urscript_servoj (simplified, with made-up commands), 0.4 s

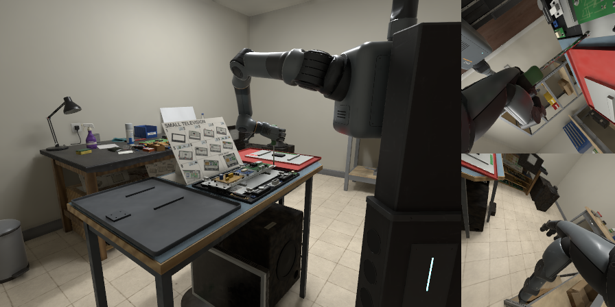R joints 81 120 -105 114 108 -28 -12, 469 -515 183, 0 0 -100, 98 21 0, 96, tips 17 -26 116, 31 121 114, 6 122 115, -20 122 111. L joints 92 65 -128 73 -152 -74 140, 580 201 176, 62 -77 -16, 78 59 20, 0, tips 23 -35 94, 25 -44 67, 6 -39 65, -13 -37 59. Torso joints 732. Base. Camera -684 453 370, 98 2 -22, 1 -100 -1
right: servoj([1.4142, 2.0868, -1.8294, 1.9941, 1.8924, -0.4927, -0.2144])
right: rq_move(0)
right: set_thumb([0.017, -0.026, 0.116])
right: set_index([0.031, 0.121, 0.114])
right: set_middle([0.006, 0.122, 0.115])
right: set_ring([-0.020, 0.122, 0.111])
left: servoj([1.5981, 1.1419, -2.2261, 1.2792, -2.6475, -1.2887, 2.4424])
left: rq_move(255)
left: set_thumb([0.023, -0.035, 0.094])
left: set_index([0.025, -0.044, 0.067])
left: set_middle([0.006, -0.039, 0.065])
left: set_ring([-0.013, -0.037, 0.059])
set_torso([0.732])
set_base([0.000, 0.000, 0.0000])

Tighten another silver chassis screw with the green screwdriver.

right: servoj([1.4142, 2.0855, -1.8287, 1.9939, 1.8909, -0.4936, -0.2121])
right: set_thumb([0.016, -0.030, 0.114])
right: set_index([0.030, 0.121, 0.114])
left: servoj([1.5819, 1.1175, -2.2158, 1.2416, -2.6645, -1.3430, 2.4418])
left: set_thumb([0.023, -0.036, 0.094])
left: set_index([0.025, -0.045, 0.064])
left: set_middle([0.006, -0.040, 0.059])
left: set_ring([-0.013, -0.038, 0.058])
set_base([0.000, 0.000, -0.0003])
